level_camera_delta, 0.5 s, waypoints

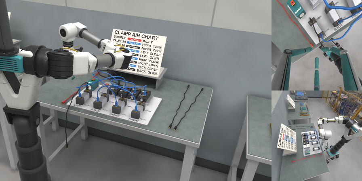R -378 746 1492, -6 100 5, 6 5 -100, 41, tips 0 -27 200, 23 14 200, -23 14 200. Base. Camera 1803, 2 48 87, 100 -5 0

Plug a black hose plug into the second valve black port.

R471556413507569507499t500502500i499499500m501499500 B500500500
